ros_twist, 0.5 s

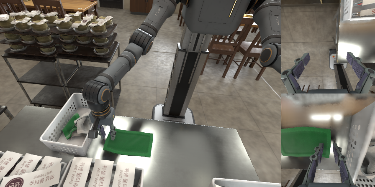R 592 -428 29, 0 7 -100, -7 -100 -7, 30. L 641 216 168, 0 0 -100, 0 -100 0, 106. Camera 932 -289 570, -75 -4 -66, -10 99 6

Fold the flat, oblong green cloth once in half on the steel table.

right_twist: {linear: {x: 0.001, y: 0.004, z: -0.015}, angular: {x: 0.01, y: 0.01, z: 0.00}}
right_gripper: {position: 0.022}
left_twist: {linear: {x: -0.001, y: 0.000, z: 0.000}, angular: {x: 0.00, y: 0.00, z: 0.00}}
left_gripper: {position: 0.106}
